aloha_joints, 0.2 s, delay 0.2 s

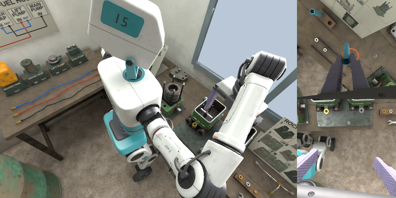R joints 18 129 24 103 -38 115 -152, 247 -365 536, 0 0 -100, 0 -100 0, 128. L joints 117 84 -97 114 -79 107 -85, 355 415 311, 0 0 -100, 90 -45 0, 17. Torso joints 373. Base. Camera -118 -462 1036, 29 51 -81, 87 -49 1
[2.034, 1.459, -1.687, 1.983, -1.385, 1.863, -1.485, 0.13, 0.309, 2.246, 0.413, 1.805, -0.666, 2.008, -2.654, 1.00, 0.373, 0.000, 0.000, 0.000]

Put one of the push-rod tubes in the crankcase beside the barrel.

[2.137, 1.221, -1.650, 1.986, -1.197, 1.902, -1.287, 0.00, 0.310, 2.244, 0.413, 1.804, -0.667, 2.009, -2.654, 1.00, 0.373, 0.000, 0.000, 0.000]
